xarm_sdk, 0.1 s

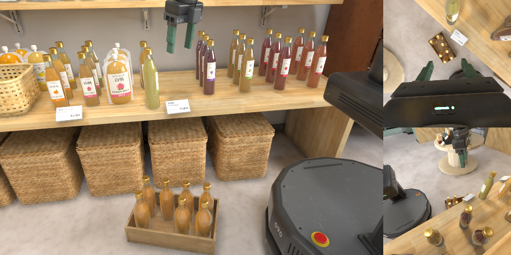R 285 545 714, 10 14 -98, 69 -72 -3, 70. Camera -460 628 891, 84 -13 -52, -16 -99 0
arm.set_servo_cartesian([284.9, 545.0, 713.9, -178.1, -10.0, 43.4])
arm.set_gripper_position(541)

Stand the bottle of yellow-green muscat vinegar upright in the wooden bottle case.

arm.set_servo_cartesian([321.7, 565.8, 722.1, -178.6, -12.0, 52.0])
arm.set_gripper_position(510)
